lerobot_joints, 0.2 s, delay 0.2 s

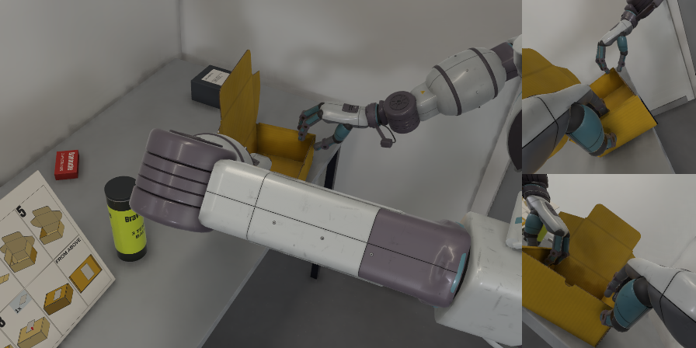R joints 30 88 -41 124 -30 -27 109, 620 -403 905, 53 10 -84, 82 18 54, 29, tips 21 33 153, 30 83 155, 6 83 154. L joints 124 15 -132 98 32 -2 61, 665 -170 865, 11 -19 -98, -20 96 -21, 17, tips 22 -41 152, 30 -78 153, 6 -79 153. Torso joints 474. Base. Camera 204 752 1810, 33 -69 -65, -88 -47 4
{"right_j1.pos": 29.9, "right_j2.pos": 88.2, "right_j3.pos": -40.8, "right_j4.pos": 123.7, "right_j5.pos": -30.3, "right_j6.pos": -26.9, "right_j7.pos": 108.8, "right_grip.pos": 24, "right_thumb_x.pos": 21.2, "right_thumb_y.pos": 33.1, "right_thumb_z.pos": 153.1, "right_index_x.pos": 29.9, "right_index_y.pos": 82.5, "right_index_z.pos": 154.9, "right_middle_x.pos": 5.7, "right_middle_y.pos": 82.7, "right_middle_z.pos": 154.3, "left_j1.pos": 123.9, "left_j2.pos": 15.4, "left_j3.pos": -131.8, "left_j4.pos": 98.3, "left_j5.pos": 32.0, "left_j6.pos": -2.3, "left_j7.pos": 61.0, "left_grip.pos": 14, "left_thumb_x.pos": 22.0, "left_thumb_y.pos": -40.7, "left_thumb_z.pos": 151.6, "left_index_x.pos": 29.9, "left_index_y.pos": -77.5, "left_index_z.pos": 153.5, "left_middle_x.pos": 6.2, "left_middle_y.pos": -78.8, "left_middle_z.pos": 153.3, "t1.pos": 473.9, "forward.pos": 0.0, "left.pos": 0.0, "turn_left.pos": 0.0}

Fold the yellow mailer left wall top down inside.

{"right_j1.pos": 30.0, "right_j2.pos": 88.1, "right_j3.pos": -40.8, "right_j4.pos": 123.6, "right_j5.pos": -30.1, "right_j6.pos": -26.9, "right_j7.pos": 108.5, "right_grip.pos": 24, "right_thumb_x.pos": 21.4, "right_thumb_y.pos": 32.9, "right_thumb_z.pos": 152.9, "right_index_x.pos": 29.9, "right_index_y.pos": 82.4, "right_index_z.pos": 154.4, "right_middle_x.pos": 5.7, "right_middle_y.pos": 82.5, "right_middle_z.pos": 154.3, "left_j1.pos": 124.6, "left_j2.pos": 15.3, "left_j3.pos": -133.2, "left_j4.pos": 98.4, "left_j5.pos": 32.2, "left_j6.pos": -1.9, "left_j7.pos": 61.0, "left_grip.pos": 1, "left_thumb_x.pos": 22.9, "left_thumb_y.pos": -50.2, "left_thumb_z.pos": 148.8, "left_index_x.pos": 29.8, "left_index_y.pos": -70.5, "left_index_z.pos": 151.6, "left_middle_x.pos": 6.1, "left_middle_y.pos": -74.2, "left_middle_z.pos": 152.4, "t1.pos": 473.9, "forward.pos": -0.1, "left.pos": 0.1, "turn_left.pos": 0.0}
